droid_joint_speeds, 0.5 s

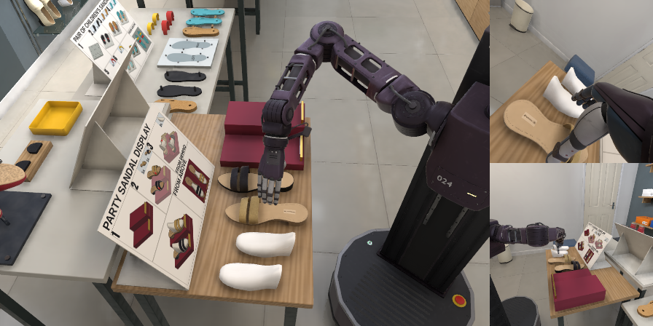R joints 54 110 -67 123 109 -39 -25, 337 -365 124, 0 0 -100, 86 51 0, 81, tips 13 -10 103, 18 89 104, 3 90 105, -11 90 102, -24 88 86. Torso joints 555. Base. Camera 835 29 916, -47 -48 -74, -68 73 -5

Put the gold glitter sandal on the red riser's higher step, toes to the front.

[-0.04, -0.09, -0.10, -0.02, -0.03, 0.10, -0.12, 0.00, 0.000, 0.000, 0.000, 0.000, 0.000, 0.000, 0.000, 0.000, 0.000, 0.000, 0.000, 0.000, 0.000, 0.000, 0.000, 0.000, 0.000, 0.000, 0.000]
